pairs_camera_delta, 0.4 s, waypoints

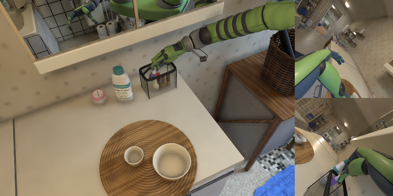R 35 -130 973, -61 49 63, -71 3 -70, 2, tips 16 26 146, 15 51 144, 6 35 76. L 54 302 589, -49 -47 73, 86 -42 30, 118, tips 15 27 141, 23 -110 144, 6 -110 144. Camera 1699, -9 -64 -77

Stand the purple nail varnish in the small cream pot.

R: position x=+8 y=-26 z=-46 rotation rx=-8.5 ry=-9.1 rz=+6.7 grip=-2 thumb thumb_x=-2 thumb_y=+2 thumb_z=-1 index index_x=+0 index_y=-3 index_z=-1 middle middle_x=+1 middle_y=-1 middle_z=-2 | L: position x=+0 y=+0 z=+0
